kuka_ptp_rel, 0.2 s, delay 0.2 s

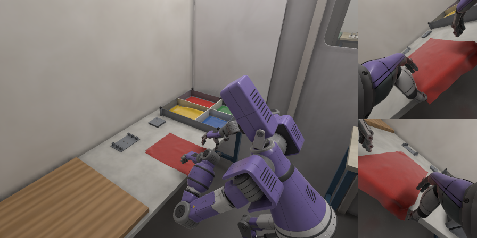R joints 84 71 -63 139 -146 70 -115, 467 -201 853, 15 2 -99, 98 11 15, 74, tips 15 2 124, 21 91 125, 4 91 125, -13 91 122. L joints 75 28 -59 137 11 -101 59, 458 21 858, 23 -4 -97, -95 18 -23, 73, tips 15 -3 124, 21 -91 125, 4 -91 125, -13 -91 122. Torso joints 328. Base. Camera -65 814 1760, 52 -68 -52, -80 -60 -2

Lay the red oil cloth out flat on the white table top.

R: PTP_REL {A1 1.09, A2 0.61, A3 1.78, A4 -2.42, A5 -0.24, A6 -4.61, A7 -2.97}
R: GRIP(64.9)
R: SET_thumb({thumb_x 0.0, thumb_y 6.1, thumb_z 0.2})
R: SET_index({index_x 0.0, index_y -4.2, index_z 0.0})
R: SET_middle({middle_x 0.3, middle_y -2.8, middle_z -1.0})
R: SET_ring({ring_x 0.0, ring_y -6.2, ring_z 0.0})
L: PTP_REL {A1 0.78, A2 2.81, A3 3.26, A4 -1.20, A5 1.86, A6 4.13, A7 -2.11}
L: GRIP(70.4)
L: SET_thumb({thumb_x -0.1, thumb_y 2.4, thumb_z 0.6})
L: SET_index({index_x 0.0, index_y 1.2, index_z 0.0})
L: SET_ring({ring_x 0.0, ring_y 2.3, ring_z 0.3})
